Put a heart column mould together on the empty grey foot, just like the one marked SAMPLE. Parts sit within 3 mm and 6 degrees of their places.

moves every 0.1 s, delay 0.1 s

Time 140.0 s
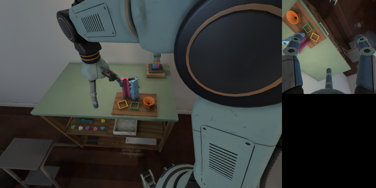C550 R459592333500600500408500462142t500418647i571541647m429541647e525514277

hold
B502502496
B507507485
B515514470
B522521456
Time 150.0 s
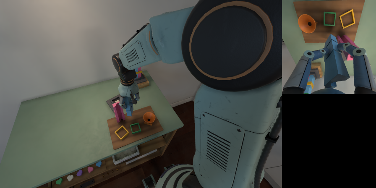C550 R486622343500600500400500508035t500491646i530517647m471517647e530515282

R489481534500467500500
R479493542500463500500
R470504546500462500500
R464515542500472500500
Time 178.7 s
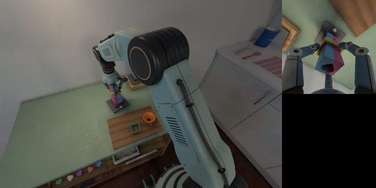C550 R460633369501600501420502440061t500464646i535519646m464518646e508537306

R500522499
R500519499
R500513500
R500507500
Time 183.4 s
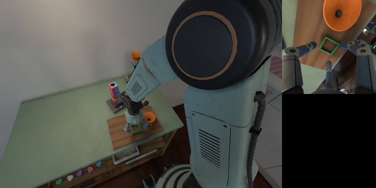C550 R492652321500600500529500404074t500455646i539522647m461522646e524517285

R500505500
R499511500
R499517500
R499520501
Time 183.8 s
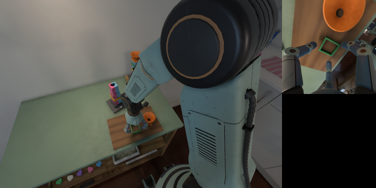C550 R492656321500600500529500404074t500455646i539522647m461522646e522519288

R500518501
R501511500
R501505500
hold
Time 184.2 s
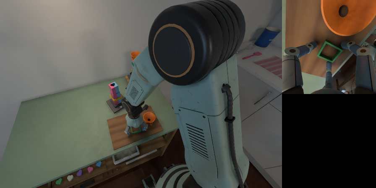C550 R492662322500600500529500404074t500455646i539522647m461522646e519522292

hold
Rt500506500i495497499m505497500
Rt500512500i489494499m510494500
Rt500512500i489494500m510494500
Rt500502500i497498500m503499500
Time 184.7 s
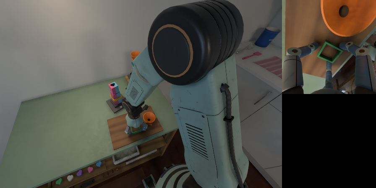C550 R492662322500600500529500404058t500465646i533518647m466518647e519522292

Rt500501499i495497498m506498498
Ri494497498m507498498
Rt500505499i491496498m510496498
hold
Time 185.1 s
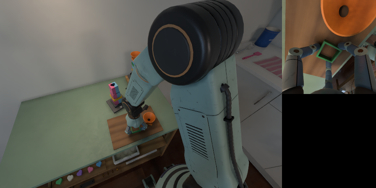C550 R492662322500600500529500404056t500466646i533516646m467517646e519522292

hold
R500497500
R500493500i491497498
R500488500
R500484500
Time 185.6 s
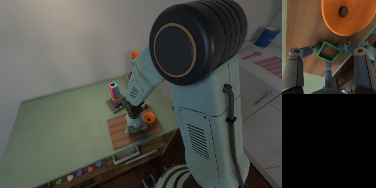C550 R492660322500600500529500404056t500466646i533516646m467517646e521521290

R500483500
R500484500
R500489500
R500494499
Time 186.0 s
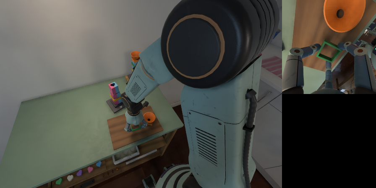C550 R492653322500600500529500404056t500466646i533516646m467517646e524517286

hold
R500499500
Ri491498498
hold
R500499500
R499493501500502500500
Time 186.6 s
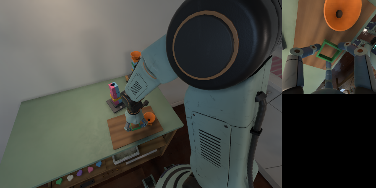C550 R492651321500600500529500404056t500466646i533517646m467517646e525517285

R498485503500505500500
R494475508500511500500m509498498
R490466515500517500500
R482460526500525500500
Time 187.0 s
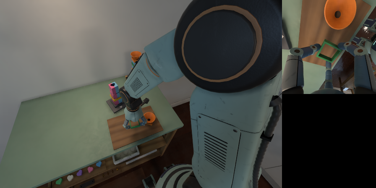C550 R490643324500600500517500402056t500466646i533517646m467517646e528514281

R476458535500531500500
R474461540499535500500
R473464541499536500500
R470468543500536500500
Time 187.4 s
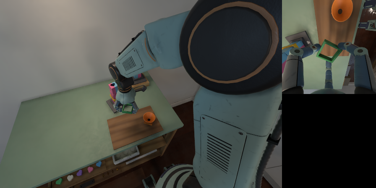C550 R480625339500600499470499405056t500467646i533517646m467518646e526516284

R466472544500535500500
R465477544500531500500
R467483542501526500500
R473492536501519500500
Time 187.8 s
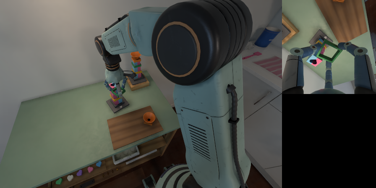C550 R466614357500600499429500430056t500467646i533517646m467518646e517525295

R480500528500512500500
R488506518500506501500
R495508509
R499506503
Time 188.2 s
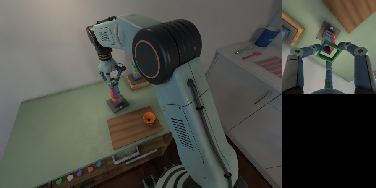C550 R459614368500600499419499442056t500467646i533517646m467518646e511532302

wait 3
Rm510498498
hold
hold
R501502500501500500500
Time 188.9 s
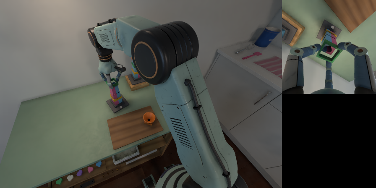C550 R459615368500600500419499442056t500467646i533517646m468518646e511532302

R502505500i490498498
R501506500
R501508500
R500510500
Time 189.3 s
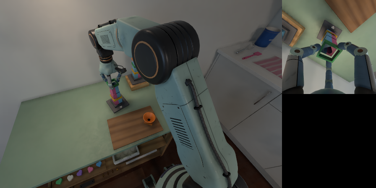C550 R459617368499600500419500442056t500467646i533517646m468518647e511532302

R500513500
R500518500
R499523500i490499498
R499522500
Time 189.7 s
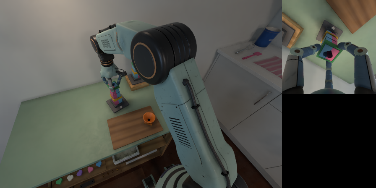C550 R459624368500600500419500442056t500467646i533517646m468518646e510534304

R500518500
R501512500
R501507500
R501503501
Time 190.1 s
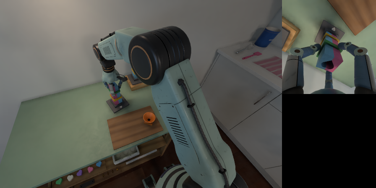C550 R459631368500600500419500442056t500467646i532517646m467518647e509535305

hold
R500501500
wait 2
Ri492498499m509498498
Rt500501500i496499500m504499500
Rt500499500i501500500m499500500
Rt500497500i502501500m498501500
Rt500495500i504503500m496502500
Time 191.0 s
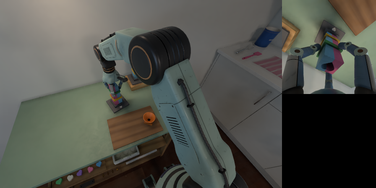C550 R459631368499600500419500442058t500466646i534517647m466518647e509535305

Rt500490500i507505500m493505500
Ri505505500m495504500
Ri503503500m498503500
Rt500497501
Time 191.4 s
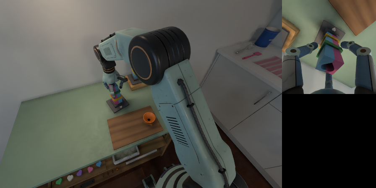C550 R459631368500600500419500442073t500457646i539522647m461522647e509536305

R501495500
R501488499
R500477499
R499467499t500498500i502501500m498501500
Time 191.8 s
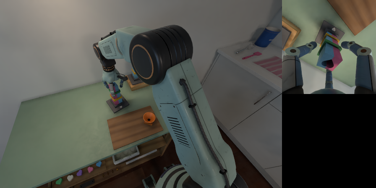C550 R460626368499600501419500442075t500455647i539522647m461523647e510534304

R501466498500499500500t500492500i507504500m493504500
R505471496500498500500
R516481490500495499500
R529491482499492499500
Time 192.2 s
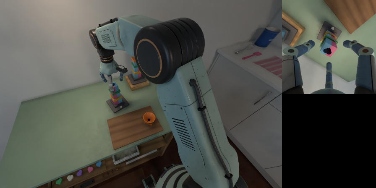C550 R463614366500600501421500439089t500448647i545526647m455526647e515528299

R540502475499488500500
R548511470500485500500
R551517467500482500500
R548521468499481499500
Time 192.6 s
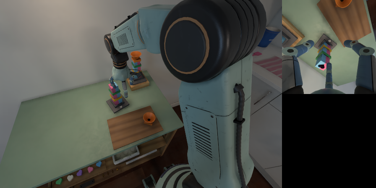C550 R482618354499600501436500423090t500447647i546526647m454527647e526518288

R547527469499480499500
R546531468500481499500
R543534470500482499500
R537535474500485499500
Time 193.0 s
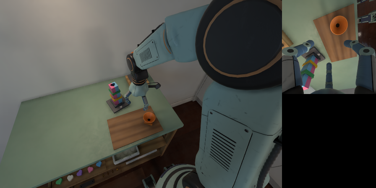C550 R502631340499600500461500408090t500447647i546526647m454527647e534513281

R529534481499489499500
R519530487500492499500
R510524493500496500500
R505516498
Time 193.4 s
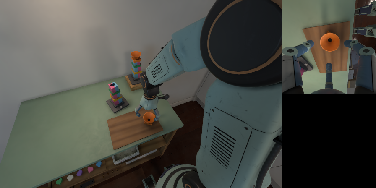C550 R511644334500600500473500404090t500447647i546526647m454527647e534514283

R503508500
R502504500
hold
hold
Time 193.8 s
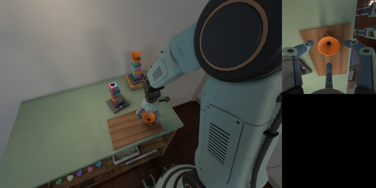C550 R512646334500600500472500404090t500447647i546526647m454527647e534515285

hold
R500504501
R501510501
R501519502
R501526501t500505500i496498500m504497500
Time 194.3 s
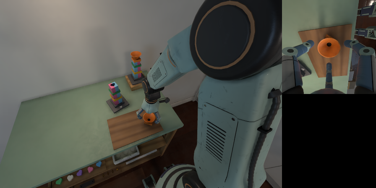C550 R512651334500600500472500404090t500447647i546526647m454527647e532517289

R500527500
R500523500i496498500
R501516500t500501500m501499500
R501510500t500505499i494496499m506497499
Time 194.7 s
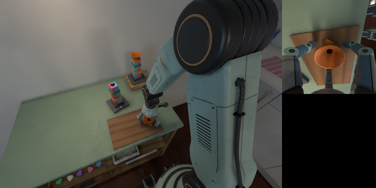C550 R513661334500600500472500404081t500452647i542524647m458524647e529522296

Rt500502500i498499500m502499500
R500501500t500504500i496497500m505498500
Rt500499500i501501500m499501500
Rt500512500i490494500m510494500
Rt500512500i490494500m510494500
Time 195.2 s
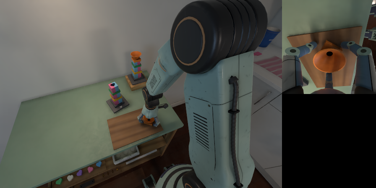C550 R513662334500600500472500404071t500456647i538522646m462522647e529522297

Rt500512500i490494500m510494500
Rt500502500i498499500m502499500
Rt500502499i495498498m506498498
Rt500502499i493498498m507497498
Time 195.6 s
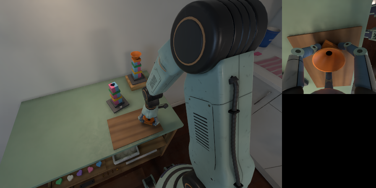C550 R513662334500600500472500404055t500466647i532517647m468517647e529522297

R500499500t500506499i491496498m509496498
R500496500t500505499
R500490500
R499485501m509496498
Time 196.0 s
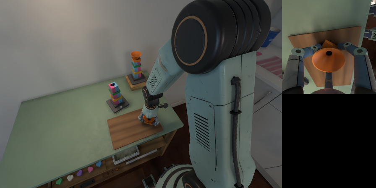C550 R513660334500600500472500404053t500468646i532516646m469517647e529521295

R499483501i491497498
R500485500m509497498
R500488500
R500492500
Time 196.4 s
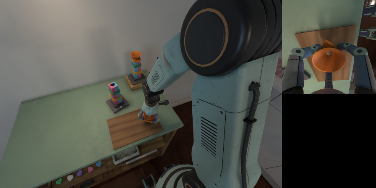C550 R513653334500600500472500404053t500468646i531517646m469517647e531518291

R500495500
R500498500
hold
hold
R499494500500501500500
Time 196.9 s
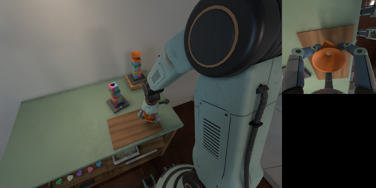C550 R513652334500600500472500404053t500469646i532517646m469517647e532517289

R498487500500502500500
R494477502500504500500
R487469507500507500500
R477464514500510500500
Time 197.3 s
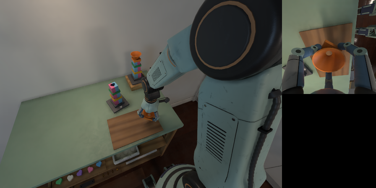C550 R511644335500600500468500405053t500469646i532517646m469517647e534514284

R469462521500513500500
R466464525499515500500
R464467526499516500500
R460470527500516500500
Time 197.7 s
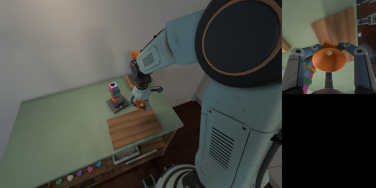C550 R497628344500600500449500414053t500469646i531517646m469517647e531515284

R457472528500516500500
R456475528500516500500
R455478528500515501500t500503499m510498498
R456485527500513501500
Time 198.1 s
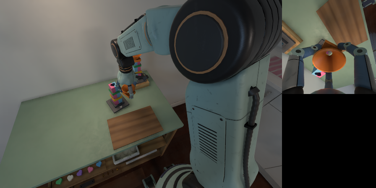C550 R479616356501600500430500429053t500469646i531517646m469517647e522521292

R461493524500510501500
R467499520500507500500
R474502515501504500500
R483505510501502501500
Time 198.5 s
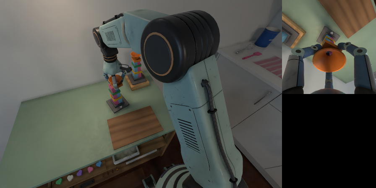C550 R463613366501600499421500439052t500469646i532517646m469517647e513530300

R492506505
R498504502
Ri490498498
R500501500
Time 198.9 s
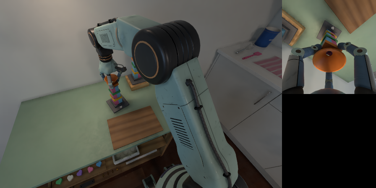C550 R459615368500600500420500440052t500469646i532517646m469517647e512532302

hold
hold
hold
R500502501500501500500
R500504502500502501500
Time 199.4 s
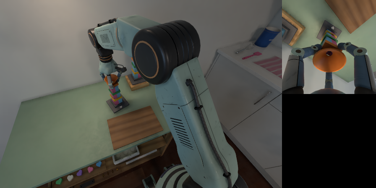C550 R459615368500600500420500440052t500469646i531517646m469517647e511532302

R501505502
R501506501
R500507500
R500508501i490498498
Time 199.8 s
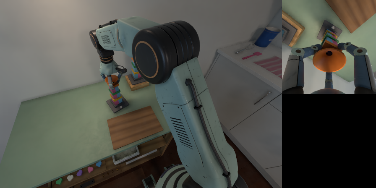C550 R460618369499600500419499441052t500469646i531517646m469517647e511532303

R500507501
R501505500
Rt500502500
R501501500
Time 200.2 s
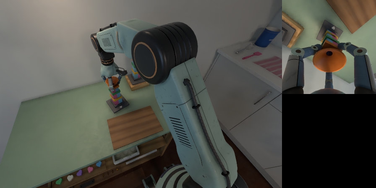C550 R460620369499600500419499441053t500469646i531517647m469517647e511533303

hold
R500500500
Rt500502499
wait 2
Rt500501500i495499499m505499499
Rt500500501i499500500m501500500
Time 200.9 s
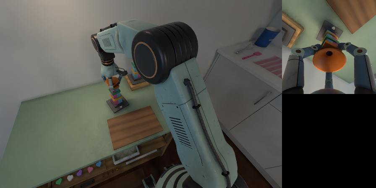C550 R460620369499600500419499441054t500469647i532518647m468518647e511533303

Rt500498500i502501500m498501500
Rt500496500i504502500m496502500
Rt500487500i509506500m491505500
Rt500480500i515510499m485509499
Ri511507500m489507500
Ri506504500
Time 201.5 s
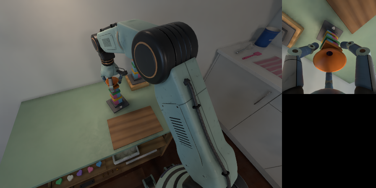C550 R460620369499600500419499441081t500453647i543524647m458524647e511533303

hold
hold
R500497500
R500491500
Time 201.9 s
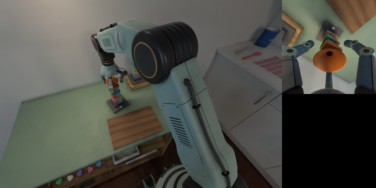C550 R460620369499600500419499441090t500447646i546526647m454526647e511533303

R499480500
R499468500
R502464497
R507464492
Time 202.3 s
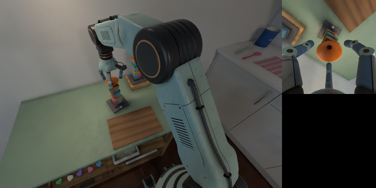C550 R460608368499600500419499441090t500447646i546526647m454526647e513530300

R515470481
R525474467
R532482457499500499500
R534490455
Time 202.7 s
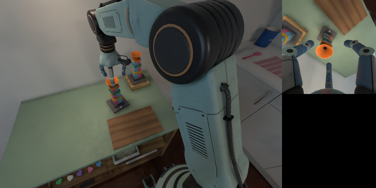C550 R470597356499600500419499441090t500447646i546526647m454526647e523519288

R530496460
R525498466
R518499475
R510500485
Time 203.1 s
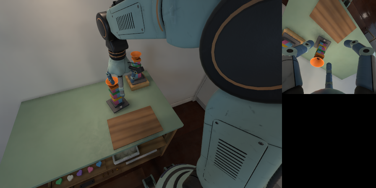C550 R481596341499600500419499441090t500447646i546526647m454526647e533512275

R505500493500500499500
R502501497
R501500499
hold
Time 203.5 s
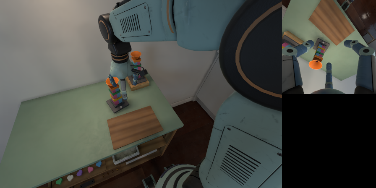C550 R482596339500600500419500441090t500447646i546526647m454526647e535511273

R500500500
hold
hold
hold
